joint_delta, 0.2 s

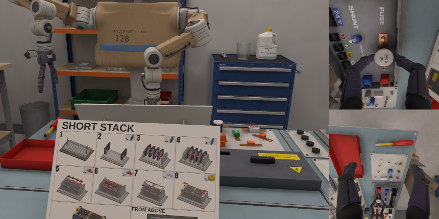R joints 124 46 -127 118 -69 15 -23, 345 -331 225, -1 0 -100, -100 0 1, 126, tips 0 -74 146, 0 74 147. L joints 85 7 -114 84 -64 -3 -13, 374 116 52, 0 0 -100, 100 -1 0, 37, tips 0 26 145, 0 -27 146. Torso joints 628. Base. Camera 1538 267 537, -94 -8 -32, -9 100 1

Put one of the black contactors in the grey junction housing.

R500499500500500500501500t500500500i500500500 L500502500501500500499495t500502500i500499500 B500500500
